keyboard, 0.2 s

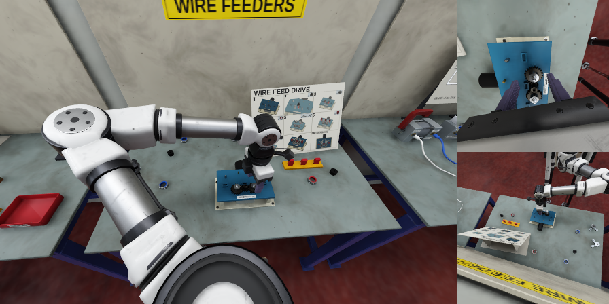R 88 494 328, 0 100 0, 27 0 -96, 57. Base. Head -4 47. Camera 600, 0 73 69, 100 0 0

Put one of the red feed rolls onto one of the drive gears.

> a15 r15 w26 k1 q13 j1
